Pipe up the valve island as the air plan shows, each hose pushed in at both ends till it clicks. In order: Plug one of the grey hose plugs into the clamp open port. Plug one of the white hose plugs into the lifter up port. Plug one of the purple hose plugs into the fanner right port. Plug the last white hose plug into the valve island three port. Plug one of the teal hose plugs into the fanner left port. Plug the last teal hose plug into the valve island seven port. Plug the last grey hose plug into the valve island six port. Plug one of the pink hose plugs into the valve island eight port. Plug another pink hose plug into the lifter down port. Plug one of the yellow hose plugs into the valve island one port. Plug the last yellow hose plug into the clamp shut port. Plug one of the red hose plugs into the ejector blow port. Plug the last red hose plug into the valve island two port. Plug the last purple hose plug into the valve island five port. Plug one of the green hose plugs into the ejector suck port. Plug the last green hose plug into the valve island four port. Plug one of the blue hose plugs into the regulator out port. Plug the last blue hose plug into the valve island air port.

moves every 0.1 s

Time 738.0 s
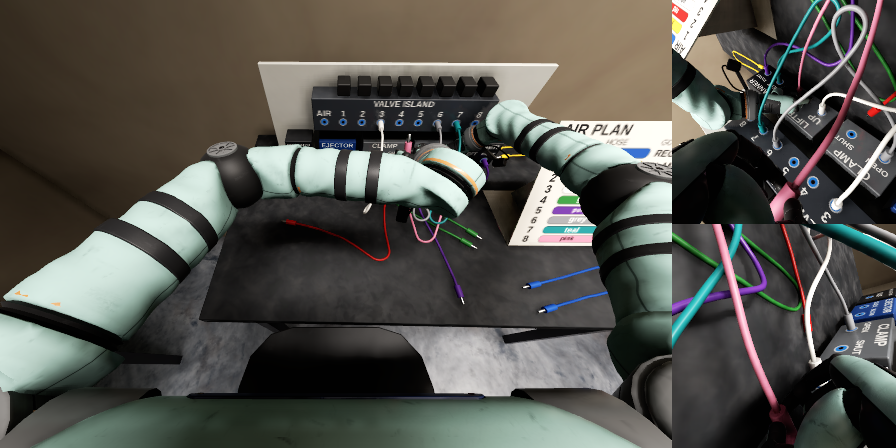C558 R583624383518590539402519501002t515528590i515548593m505538552e601559297 L537577343455532583411477461003t516473590i515452591m506463553e464558306 E500552

Rt503513493i503487492
Rt501505498i501494497
Rt500499500i500501500
Rt500499500
Rt500498500i500501500
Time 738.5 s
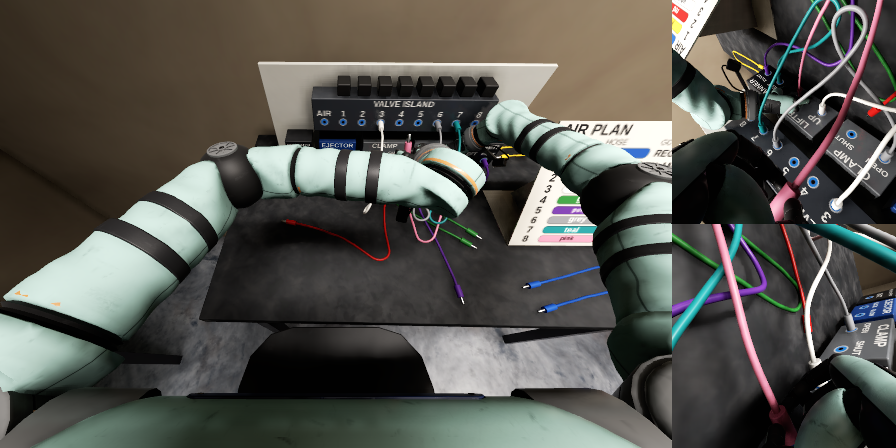C558 R583624383518590539402519501005t515526590i515550593m505538552e601559297 L537577344455532583411477461003t516473590i515452591m506463553e464558306 E500552

Rt500498500i500501499
Rt500495501i499505499m500500501
Rt499494501i499508498m500499505
Rt500497500i500506499m500500506
